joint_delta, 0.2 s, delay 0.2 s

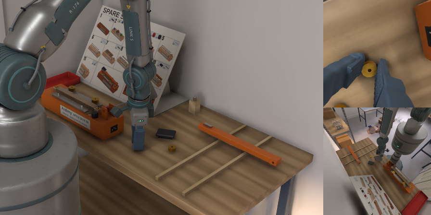R joints -7 47 126 74 7 -34, 461 81 16, 8 12 -99, 52 84 15, 22. Torso joints 255. Base. Camera -418 -1043 895, 58 67 -47, 77 -64 4

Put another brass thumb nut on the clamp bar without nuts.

R499456510288522682492 B500500500
